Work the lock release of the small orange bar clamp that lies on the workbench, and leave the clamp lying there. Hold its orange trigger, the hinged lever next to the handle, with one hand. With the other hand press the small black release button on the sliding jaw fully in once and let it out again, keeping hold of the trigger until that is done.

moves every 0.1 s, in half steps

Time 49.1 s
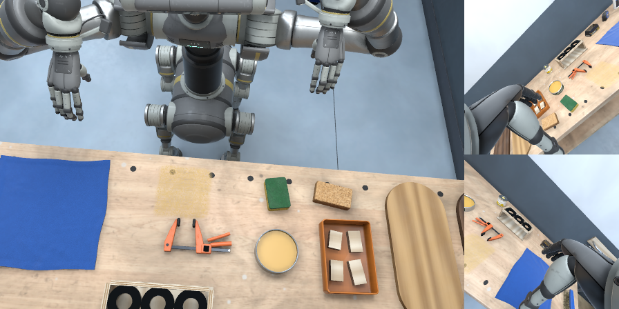C566 R430678362500600500494500400081t513490603i518589604m503589605r489590602l476588586e375687405 L561677384500600500506500600081t513510603i518411604m503410605r489410602l476412586e615690423

hold
Lm500501500
Li498500500m500516499r500509501l500502501
Li496500500m500537488r500536496l502520506
Li496500500m501547468r502554473l505545497
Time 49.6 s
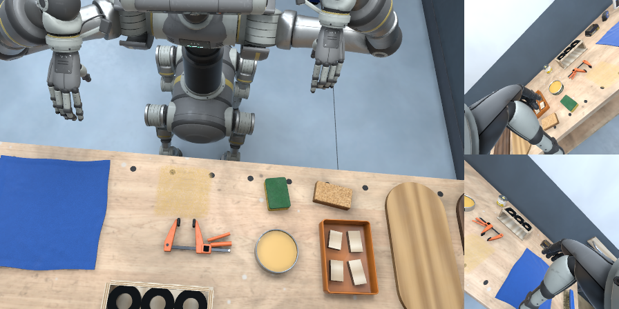C566 R430678362500600500494500400081t513490603i518589604m503589605r489590602l476588586e375687405 L561677384500600500506500600074t513510603i515411604m503438599r489434602l478424590e615690423

Li497500500m502536463r502545457l506552473
Lm501516473r502521462l504533460
Lm501504488l502511468
Lm500501494r500500494l500500487
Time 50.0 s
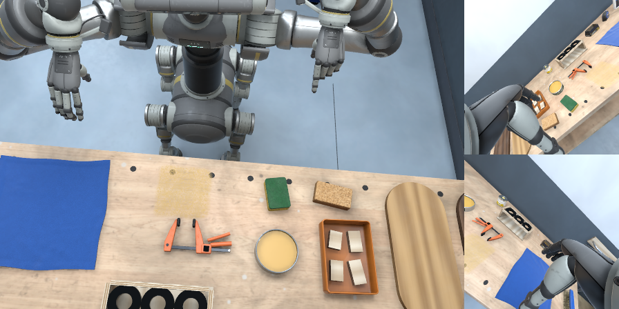C566 R430678362500600500494500400081t513490603i518589604m503589605r489590602l476588586e375687405 L561677384500600500506500600061t513511603i513411604m505463566r491467560l482468553e615690423

Lm500500496l500500496
Rt506503501i500503499m500501500 Lm500500497r500500498
Rt531522501i501508497m500508499r500503499
Rt549548489i503521488m500519496r499511496l498504498 Lr500500498
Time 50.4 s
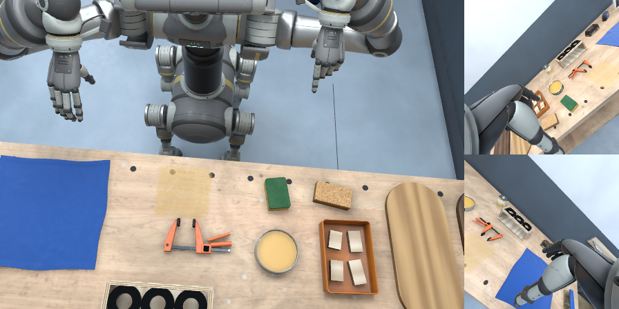C566 R430678362500600500494500400081t531500605i518594602m503594605r489592602l476588586e375687405 L561677384500600500506500600061t513511603i513411604m505463562r491467557l482468551e615690423

Rt543570472i504527481m500530487r497524487l495508494
Rt510575460i504523481m500529483r496526483l492513488
Rt488554469i502514486m500516489l492512488 Lr500499499
Ri501503497m500508493l495506493
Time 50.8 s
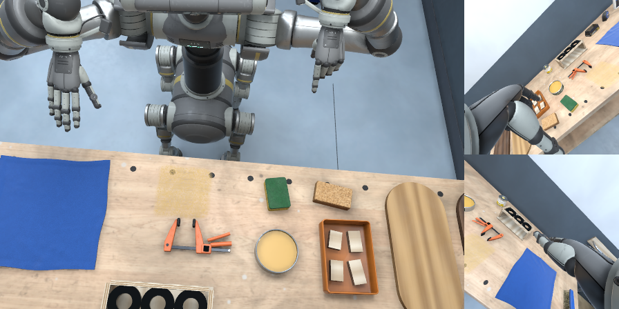C566 R430678362500600500494500400033t560575570i522618585m503625590r486618586l470598578e375687405 L561677384500600500506500600061t513511603i513411604m505463562r491467556l482468550e615690423

Ri501501498m501502498r500502498
Rt494499504i501493507m501477514r500490508l499499501
Rt492491511i502485513m501429512r503449517l502479510
Rt486485514i502479514m501411478r505417493l509445503
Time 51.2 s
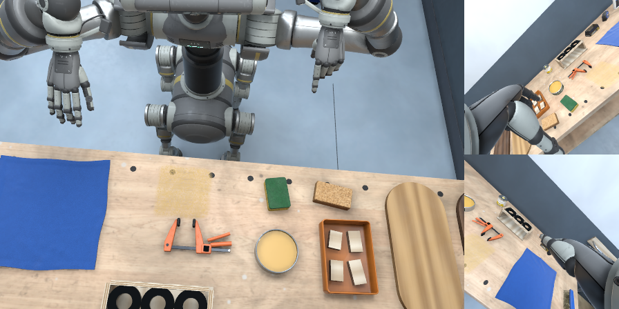C566 R430678362500600500494500400001t545580572i524608594m504578606r487588601l469587585e375687405 L561677384500600500506500600061t513511603i513411604m505463562r492466556l482468550e615690423

Rt482485511i501485509m500434453r506426458l513435476
Rt485491504i500491505r503462449l509457460
Rt491494502i500494502m500497481l506485468
Rt497498499m500500494l503500485
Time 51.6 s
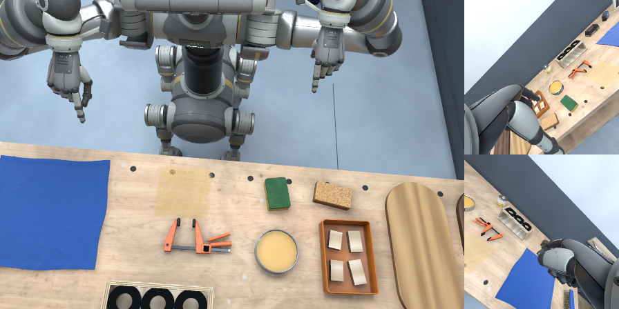C566 R430678362500600500494500400000t528568579i524594602m504533558r492531551l481531550e375687405 L561677384500600500506500600061t513511603i513411604m505463562r492466556l482468550e615690423

Rt500497501m500501495l501501494
R505504491503498499500t500498500 L493504489t500496501i500503501
R513508475505496498500e505490498 L481510470499498502500t500493501i500507501
R521518457507494498500e507484498 L469520449497494503500t500490501i500510501
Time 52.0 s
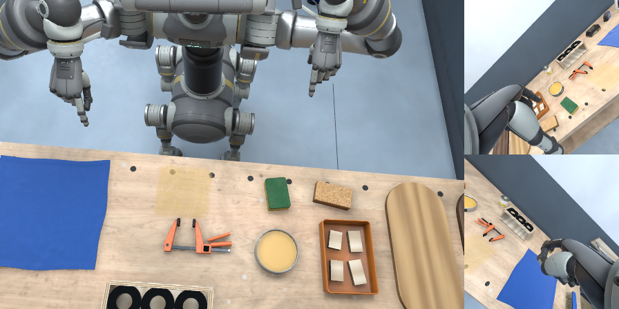C566 R432680358501600503496503400000t528565579i524592602m504534553r492531550l481532546e376686405 L558679379499600500505500600053t513505604i513417605m505463562r492466556l482468550e614690421

R530522445508492496500e514482490 L460526433496492505500t500490500i500510500
R539528437510492495500e522484480 L452534424495492507500t500489500i500510500
R540534434511490493500e528494469 L449540416494492506500t500489500i500510500
R542538434511490493500e533506459 L449544416494492506500t500489500i500511500
